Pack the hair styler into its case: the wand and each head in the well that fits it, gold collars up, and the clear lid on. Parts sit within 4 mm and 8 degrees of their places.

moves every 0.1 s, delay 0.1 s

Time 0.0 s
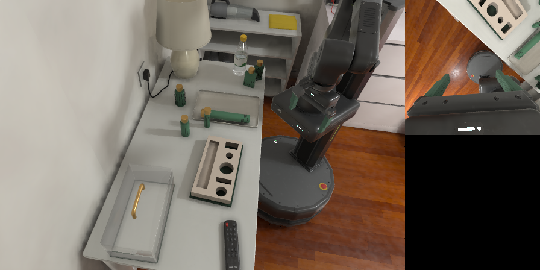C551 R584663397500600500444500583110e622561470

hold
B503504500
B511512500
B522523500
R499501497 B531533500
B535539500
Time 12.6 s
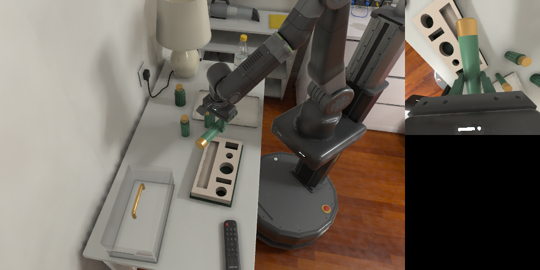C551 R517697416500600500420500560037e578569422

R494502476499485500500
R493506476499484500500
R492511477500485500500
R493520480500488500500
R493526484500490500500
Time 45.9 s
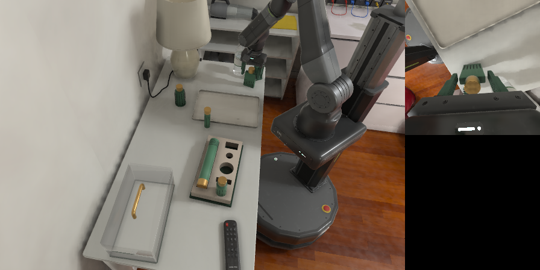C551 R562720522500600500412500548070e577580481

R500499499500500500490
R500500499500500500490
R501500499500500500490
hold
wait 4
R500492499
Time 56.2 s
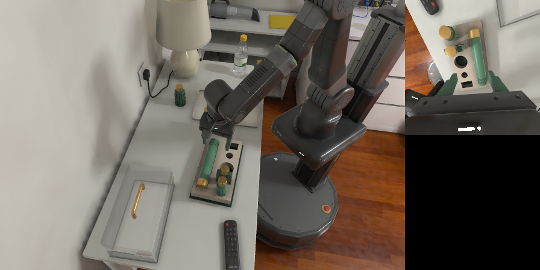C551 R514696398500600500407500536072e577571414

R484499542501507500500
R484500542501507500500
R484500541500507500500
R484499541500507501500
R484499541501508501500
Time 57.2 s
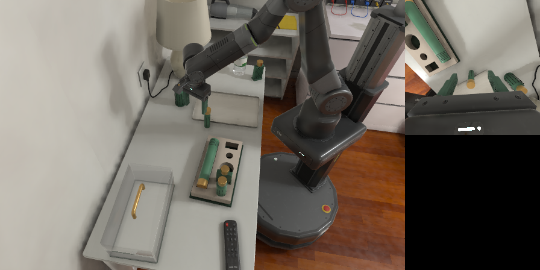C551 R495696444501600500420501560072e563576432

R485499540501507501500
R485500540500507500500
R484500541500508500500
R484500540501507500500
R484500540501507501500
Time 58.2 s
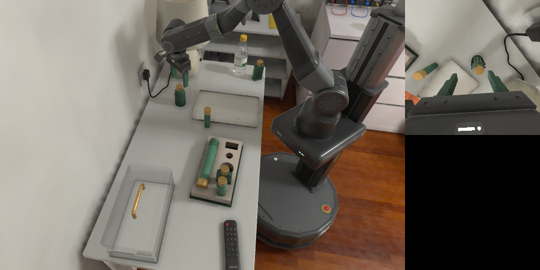C551 R478699486501600500437500577072e547589452

R499503507
hold
hold
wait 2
R501499499
R502499498
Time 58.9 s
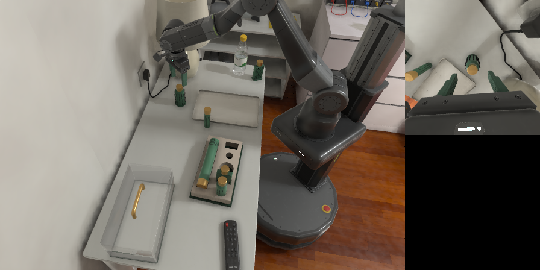C551 R477701490501600500437500578072e545591454

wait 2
R501499500
hold
R501501500
R501504500
R501508500
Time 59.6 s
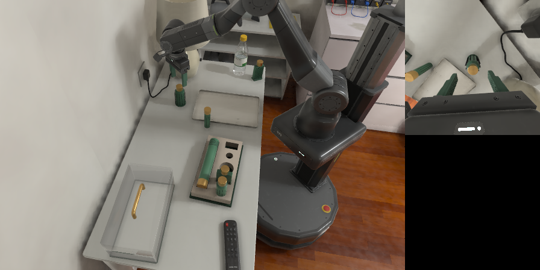C551 R477702489501600500437500578072e545591454

R501512501
R501515501500500501503
R501518500
R502519500500500500496
R501519500
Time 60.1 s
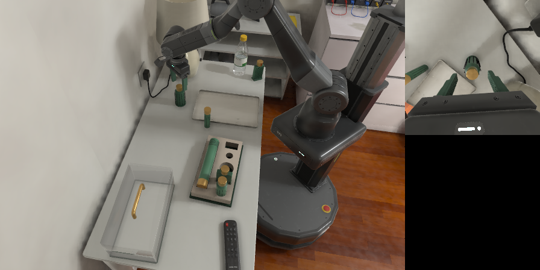C551 R477709490500600500437500578072e542594455

R501518500501500500495
R501515500
R502511499
R501508500
R501505500
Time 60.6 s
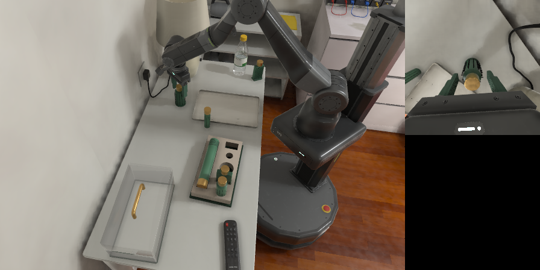C551 R477719490501600501437500578067e538598456

hold
R501499499500500500503
hold
R501499500
hold
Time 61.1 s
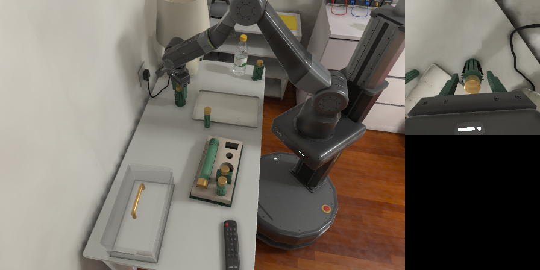C551 R477720490501600501437500578067e537599456

R501499500500500500496
hold
hold
R502499500500500501460
R502499500500500501460
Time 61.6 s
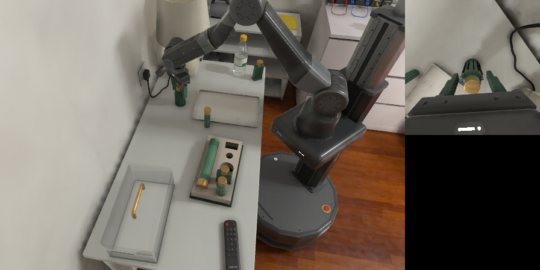C551 R477720490501600501437500578066e537599456

R501499500500500500490
R500499499500500500490
R501499499500500500490
hold
R501499500
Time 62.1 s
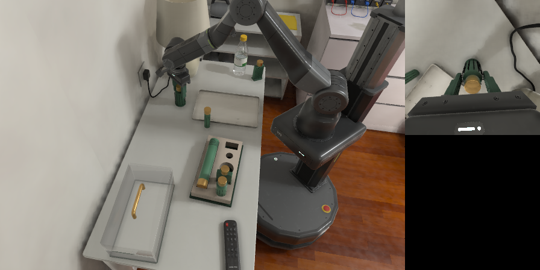C551 R477720490501600501437500578051e538599456

hold
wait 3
R501492500
R501485499
R502476498
R502470497
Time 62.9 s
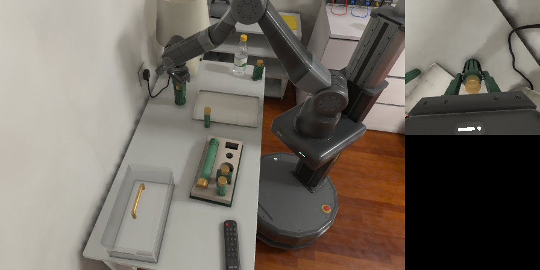C551 R477717490501600501437500578051e539598456

R502465494
R502465489500499500500
R505472478500496500500
R508483469500494500500
R509492463500494500500
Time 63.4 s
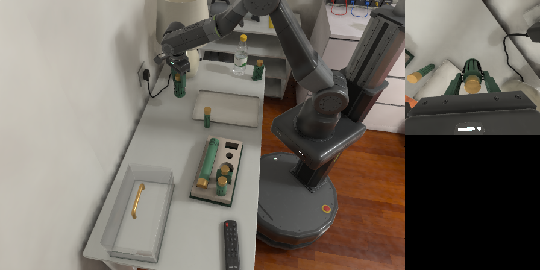C551 R478701484500600501435500576051e547589451

R509497461499493500500
R510498461499493500500
R510499461500493500500
R510499461500493500500
R511499462500493500500
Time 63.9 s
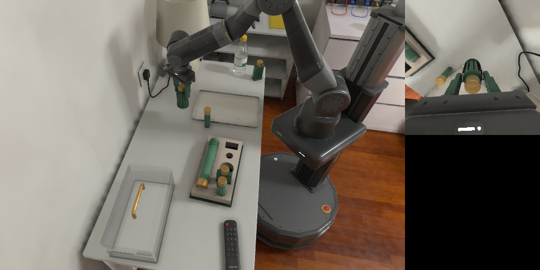C551 R483699463500600501426500567051e552583440

R513498463500493500500
R515499463499493500500
R517499464499493500500
R518499465500493500500
R520499466500493500500
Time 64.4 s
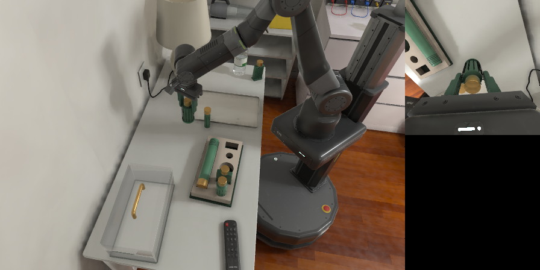C551 R490699443500600501417500556051e558579431

R522499466500493500500
R524499468500493500500
R526498469499493500500
R525499469499493500500
R525500469500494500500
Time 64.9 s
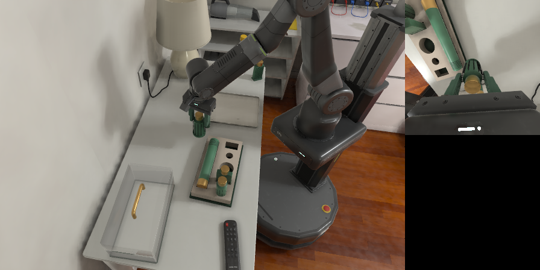C551 R501699424500600501411500545051e567574423

R525500469500494500500
R525499470499493500500
R525499469499493500500
R525499469500493500500
R526502469500494499500
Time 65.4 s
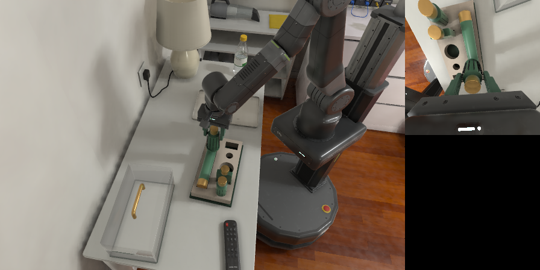C551 R515699407499600501406499533051e576571416

R524505471500494499500
R517511478499496500500
R512517485
R507517491
R504512494
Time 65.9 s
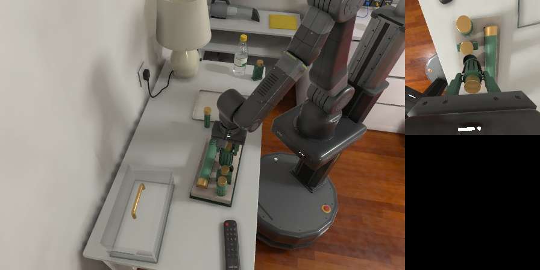C551 R525704393500600501403500525051e579572409

R503506498500500500500
hold
hold
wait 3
R500499501
hold
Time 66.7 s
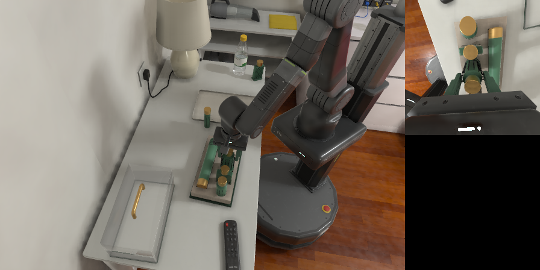C551 R526708392500600500403500525051e577573407

R500500501
hold
hold
hold
R501501500
R501503500
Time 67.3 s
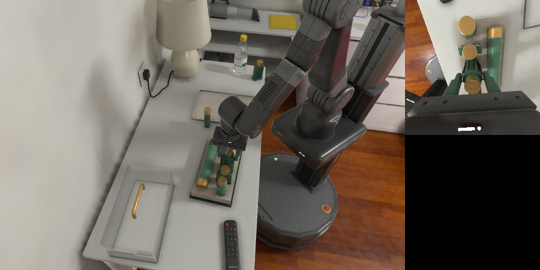C551 R526708392500600500403500525051e577573407

R500505501
R500505501
R501505501
R501504501
R501504500
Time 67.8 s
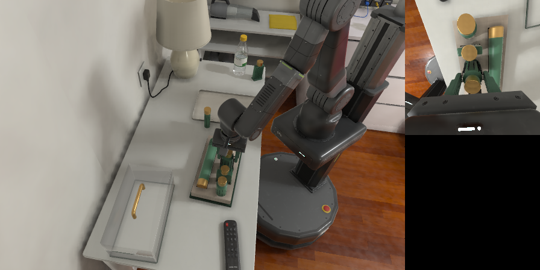C551 R526711392500600500403500525051e575575406

R501505500
R501505501
R500504501
R500504500
R501505500
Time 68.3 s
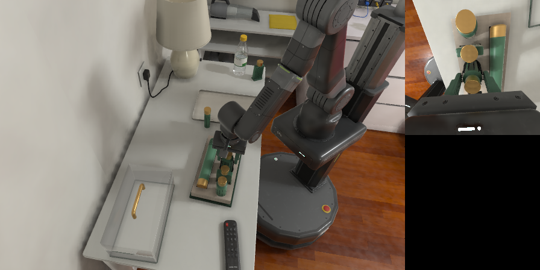C551 R526714392500600500403500525051e573576404

R501505500
R501504500
R501504501
R501505501
R500505501
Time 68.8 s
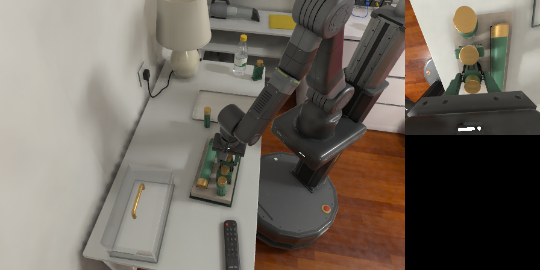C551 R526717392500600500403500525051e570577403

R501499500
hold
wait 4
R500500501500500500514
hold
hold
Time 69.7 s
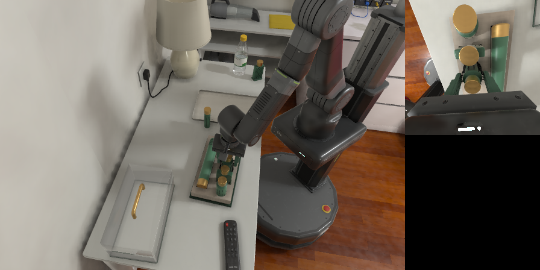C551 R526717392500600501403500525051e570578403

hold
hold
R501500500
hold
hold
R501492501
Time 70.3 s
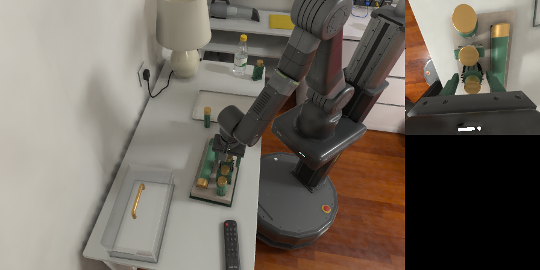C551 R526717392500600501403500525065e570578402

R501484501
R501476500
R500470501
R499465506
R497466513500500500503
